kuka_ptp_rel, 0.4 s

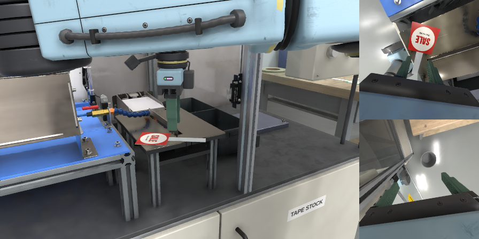R joints 2 95 16 94 96 -108 6, 330 -559 353, 0 0 -100, 0 -100 0, 110. L joints 81 57 -83 116 86 -92 115, 397 256 202, 0 0 -100, 84 -55 0, 41. Torso joints 274. Camera -112 495 402, 85 -42 -33, -45 -89 -1

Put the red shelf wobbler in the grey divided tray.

L: PTP_REL {A1 -1.05, A2 -0.16, A3 -0.47, A4 -0.14, A5 -1.12, A6 0.96, A7 0.03}
